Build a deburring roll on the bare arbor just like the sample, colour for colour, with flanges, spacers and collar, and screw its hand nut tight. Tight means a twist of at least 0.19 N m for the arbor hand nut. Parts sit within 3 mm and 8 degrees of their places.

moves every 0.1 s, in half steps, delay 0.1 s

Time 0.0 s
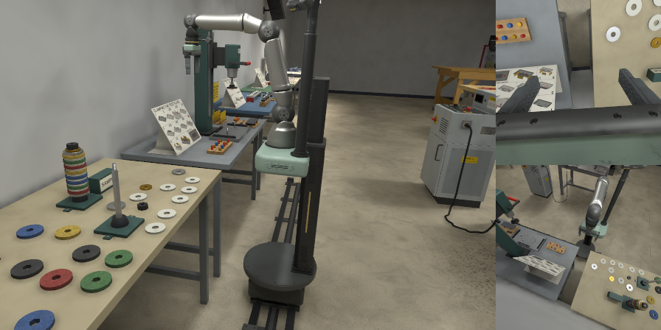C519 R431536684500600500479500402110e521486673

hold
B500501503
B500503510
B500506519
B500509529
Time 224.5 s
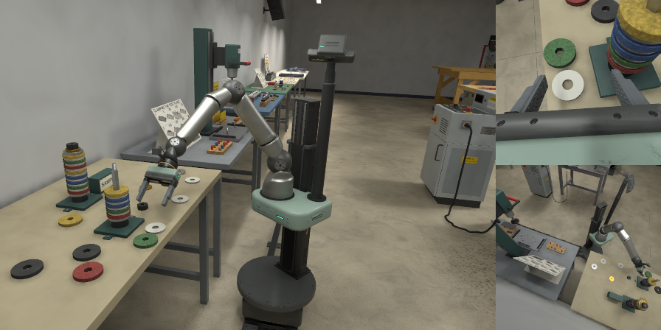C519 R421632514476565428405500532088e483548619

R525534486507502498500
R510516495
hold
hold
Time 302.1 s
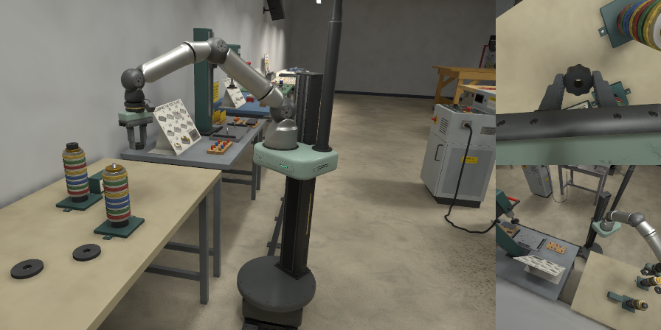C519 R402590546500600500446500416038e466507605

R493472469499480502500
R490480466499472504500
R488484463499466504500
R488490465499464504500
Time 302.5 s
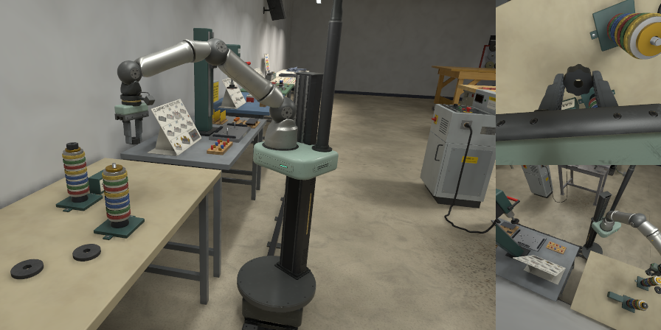C519 R401584539498600499459499409038e466509601

R490492466499464504500
R491492467499466504500
R491494469499466504500
R490496470498464506500
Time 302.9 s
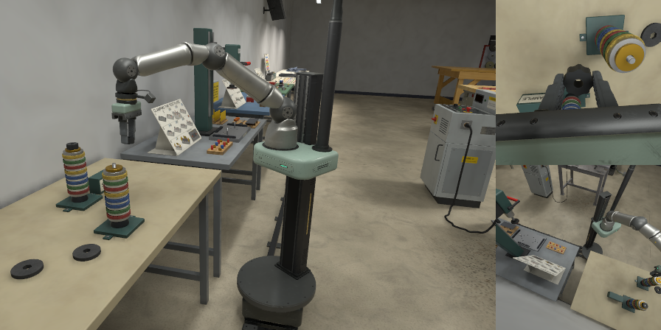C519 R398582532496600498485497401038e464513597

R492496471500464506500
R492498471500466504500
R491500469500466504500
R491498469500466506500
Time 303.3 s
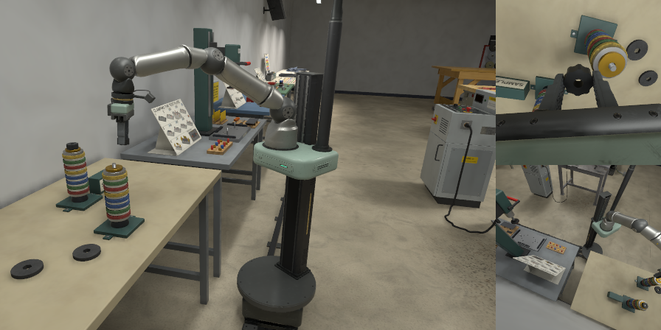C519 R396581525494600496513496401038e463517593

R493498469500466506500e491524484
R491498469500464504500
R489502468500464504500
R491502467500466506500
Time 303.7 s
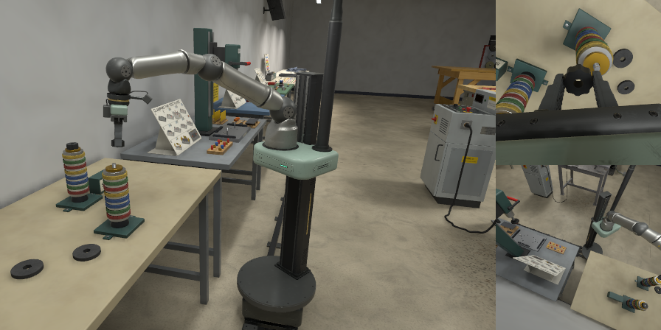C519 R394581518491599494540498408038e461523588

R490502466500466506500
R490504466500470504500
R491506467500474504500
R492508476500480504500
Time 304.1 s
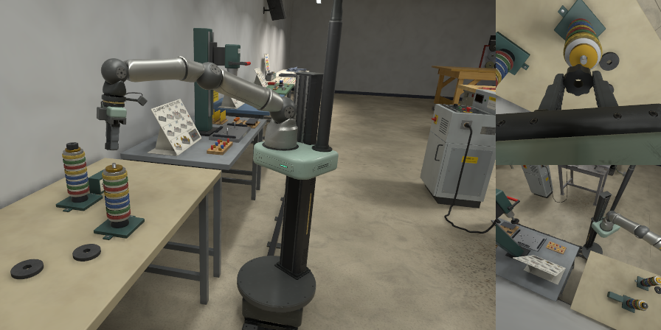C519 R392582510490599491562499421038e462531580

R495510485500486504500
R497508492
R499502497500498500500
R500500500
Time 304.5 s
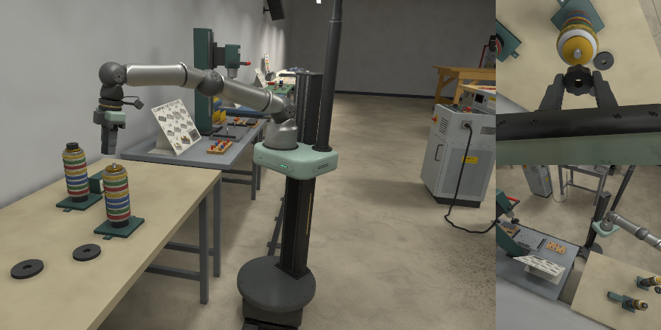C519 R391584506488599490570502429038e462536575

hold
R502500501
R506510507504500495500
R512520513508500490500
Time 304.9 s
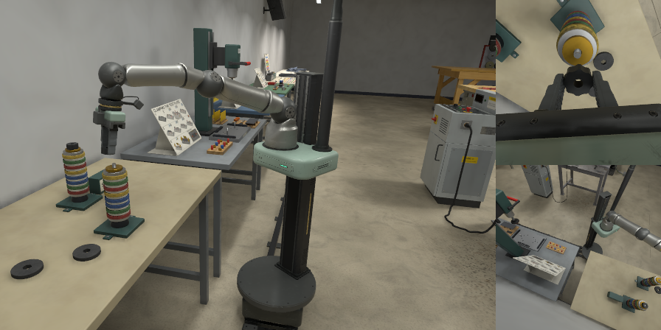C519 R391584506488599490571501429038e462536575

R513528511508500490500
R511526511507500492500
R506522507505500493500
R502518501
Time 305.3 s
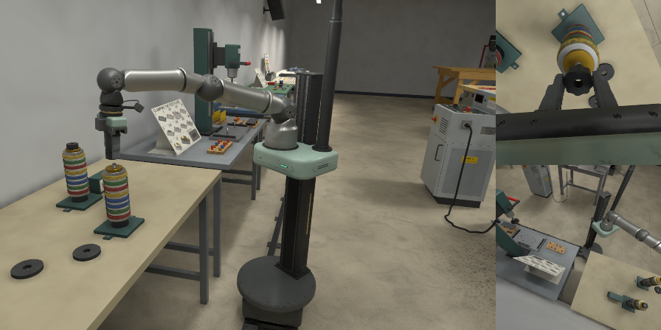C519 R394589509495600496571501429038e462540573

R500512500
R502508501
R500506500
R500506500
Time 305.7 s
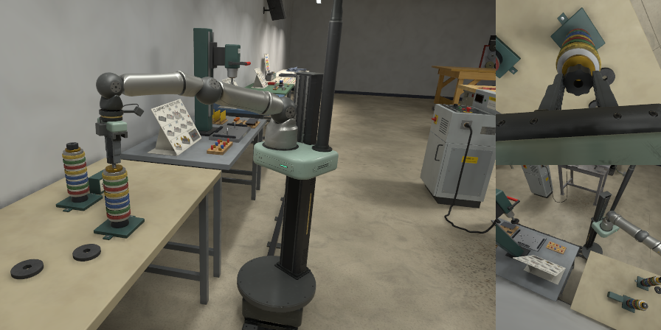C519 R394592509496600497571500429038e462542573

R500506500
R500506500500508500500
R500504500499542497500
R502500501499576497500
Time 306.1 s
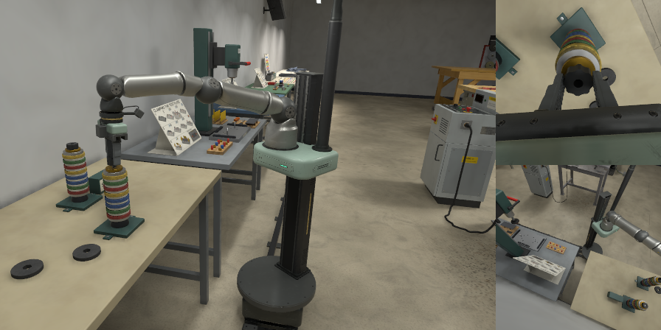C519 R394594509496600497569500428039e462542573

R500500500497592497500
R502500501495596496500
R500500500493596495500
R500500500493596497500
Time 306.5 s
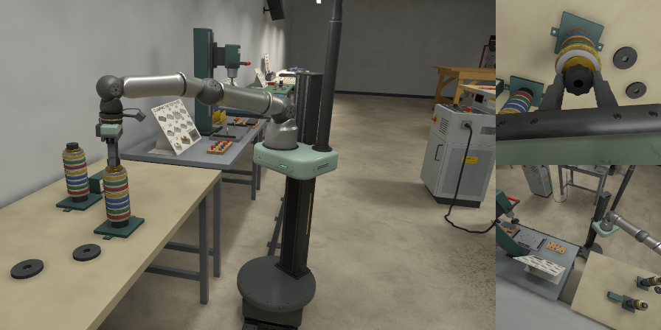C519 R394594509496600499510499401038e463543571

R500500500493596497500
R500500500493594497500
R500500500493594497500
R500500500494596498500
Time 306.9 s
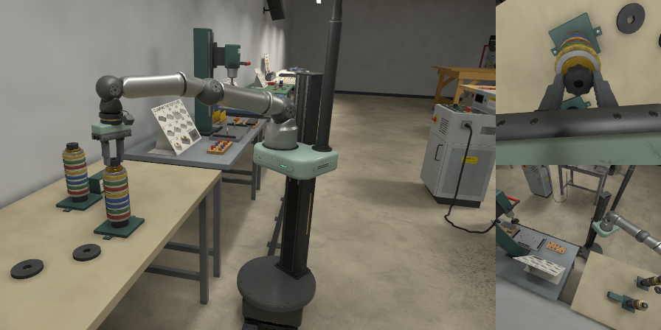C519 R394594509497600498441497419039e463543570

R500500500494596498500
R500500500496596499500e498494510
R500500500496596499500
R500500500496596499500
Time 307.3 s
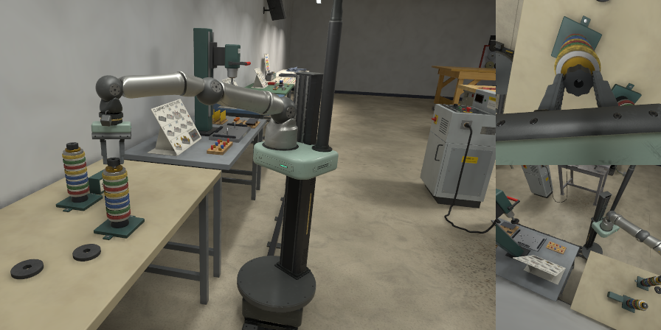C519 R394594509497600498402496480039e463543571

R502500501496596499500
R502500501497588497500
R502500501497554497500
hold
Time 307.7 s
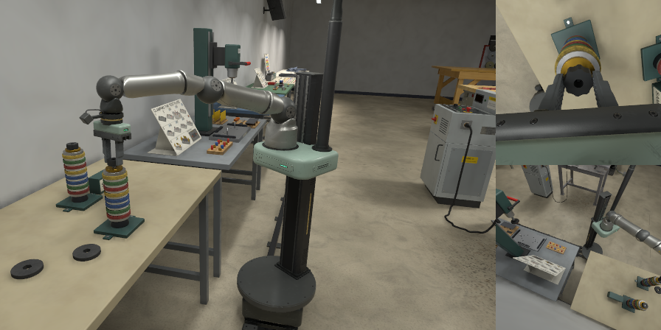C519 R394594509496600498413498550038e463542571

hold
hold
R502500501500500500514
hold
